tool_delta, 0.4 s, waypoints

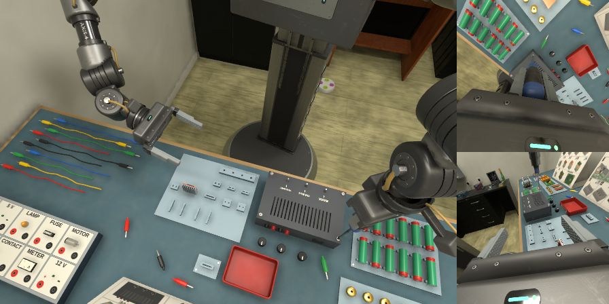R -114 554 372, 88 26 -39, -40 0 -92, 110. L 253 502 154, 1 100 0, -97 1 -26, 29. Base. Camera 719, -1 85 53, 100 2 0

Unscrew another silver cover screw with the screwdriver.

R500501500 L500501502499499403471 B500500500
